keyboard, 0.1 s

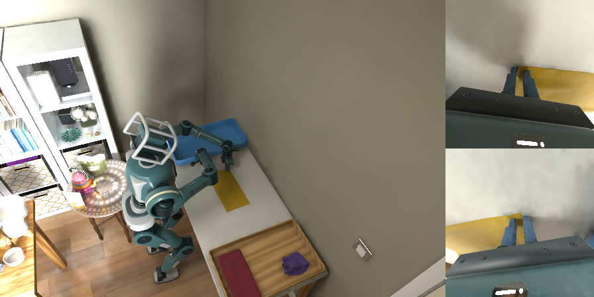R -16 1675 1315, 27 96 -2, -35 12 93, 15. L 105 1677 1363, 5 99 -12, 38 -13 -92, 15. Base. Camera 2451, 3 73 68, 100 -4 0

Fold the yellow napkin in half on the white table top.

R> d1 f1 s1 x5 L> s1 x5
